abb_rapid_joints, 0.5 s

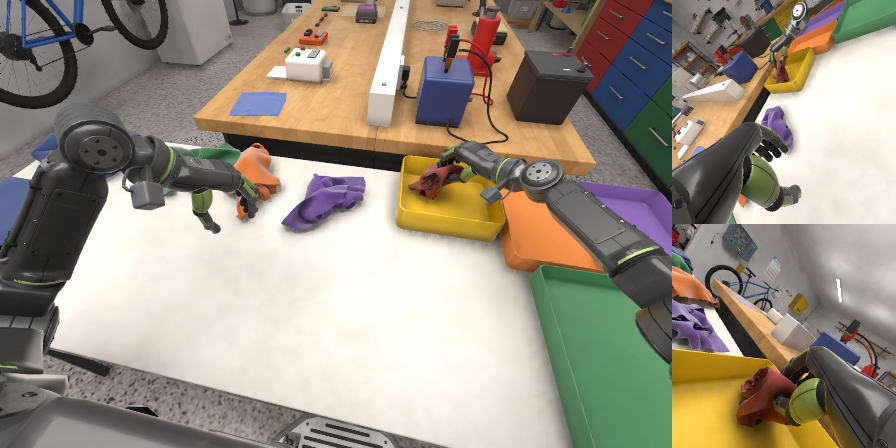R joints 64 32 -65 58 114 -26 -52, 708 -141 94, 40 36 -84, 63 56 54, 11, tips 16 36 123, 21 62 125, 4 62 125, -13 58 122, -28 59 110. L joints 25 52 0 126 75 -96 -1, 396 265 171, 0 0 -100, -75 66 0, 49, tips 15 -15 125, 21 -79 125, 4 -79 125, -13 -80 122, -28 -81 109. Torso joints 384. Base. Head 11 49. Camera 99 16 550, 64 13 -76, 20 -98 0
T_ROB_R: MoveAbsJ [63.9,32.0,-64.9,57.6,114.3,-26.0,-52.5], vmax, fine, tool0;
T_ROB_R: g_MoveTo 11.2;
T_ROB_R: Set_thumb [15.6,35.6,122.5];
T_ROB_R: Set_index [21.1,61.9,125.0];
T_ROB_R: Set_middle [3.9,61.8,124.6];
T_ROB_R: Set_ring [-12.8,58.4,122.0];
T_ROB_R: Set_little [-28.0,59.3,109.6];
T_ROB_L: MoveAbsJ [25.4,51.6,-0.1,126.2,75.4,-95.6,-1.5], vmax, fine, tool0;
T_ROB_L: g_MoveTo 49.2;
T_ROB_L: Set_thumb [14.8,-14.6,124.6];
T_ROB_L: Set_index [20.8,-78.8,125.4];
T_ROB_L: Set_middle [4.1,-78.9,125.4];
T_ROB_L: Set_ring [-12.6,-79.8,121.9];
T_ROB_L: Set_little [-27.7,-81.5,109.3];
Set_torso [384.3];
Set_base [0.0,0.0,0.0];
Set_head [11.4,49.0];

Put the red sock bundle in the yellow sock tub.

T_ROB_R: MoveAbsJ [64.5,34.0,-67.1,60.0,112.6,-26.3,-49.3], vmax, fine, tool0;
T_ROB_R: g_MoveTo 0.1;
T_ROB_R: Set_thumb [16.7,43.8,119.8];
T_ROB_R: Set_index [21.1,56.7,123.0];
T_ROB_R: Set_middle [4.2,59.8,123.7];
T_ROB_R: Set_ring [-12.6,57.1,121.2];
T_ROB_L: g_MoveTo 49.0;
T_ROB_L: Set_thumb [14.9,-14.4,124.6];
T_ROB_L: Set_index [20.8,-79.0,125.4];
T_ROB_L: Set_middle [4.1,-78.6,125.4];
T_ROB_L: Set_ring [-12.6,-79.2,122.0];
T_ROB_L: Set_little [-27.6,-81.2,109.2];
Set_base [0.1,-0.1,0.0];
